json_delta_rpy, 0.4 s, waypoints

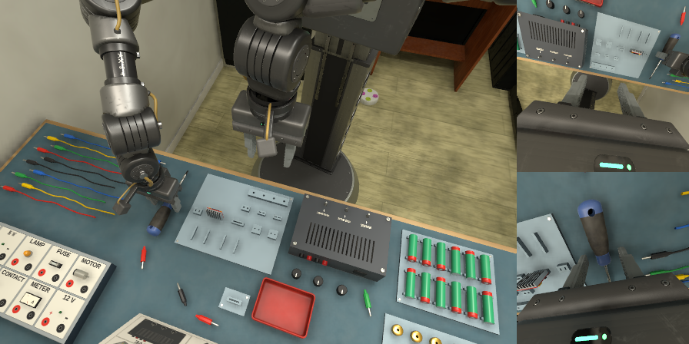R 614 -184 27, 0 0 -100, 20 -98 0, 55. L 504 58 281, 1 0 -100, 20 -98 0, 57. Base. Camera 777 200 719, -45 -28 -85, -50 86 -2

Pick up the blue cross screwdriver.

{"right": {"position": {"x": 1.3, "y": -0.3, "z": -10.9}, "rotation": {"roll": 0.0, "pitch": -0.1, "yaw": 0.0}, "grip": 0.45}, "left": {"position": {"x": -9.6, "y": -16.2, "z": 20.8}, "rotation": {"roll": -0.3, "pitch": 0.4, "yaw": 0.0}, "grip": 0.54}}
